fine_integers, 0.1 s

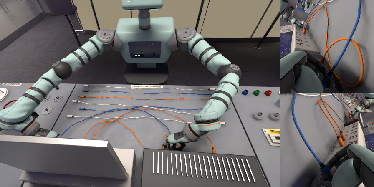R 666 -368 36, 28 0 -96, 0 100 0, 1, tips 16 29 90, 15 48 91, 5 38 53. L 655 144 35, 38 -1 -92, 2 100 0, 2, tips 15 -28 90, 15 -48 91, 5 -38 52. Base. Camera 857 59 634, -65 -10 -75, -8 99 -6
66597,-36784,3569,-42,28586,64,102,1584,2914,9003,1536,4781,9127,503,3773,5253,65543,14368,3537,216,27505,-81,215,1513,-2788,9037,1548,-4761,9091,524,-3765,5237,0,0,0

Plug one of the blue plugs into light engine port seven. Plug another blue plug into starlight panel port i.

66369,-36736,3847,-63,28579,33,0,1684,3614,8603,1736,4081,8727,504,3776,5247,65502,14485,3867,181,27504,-97,0,1713,-3588,8637,1748,-4061,8691,522,-3767,5227,-11,-1,-1
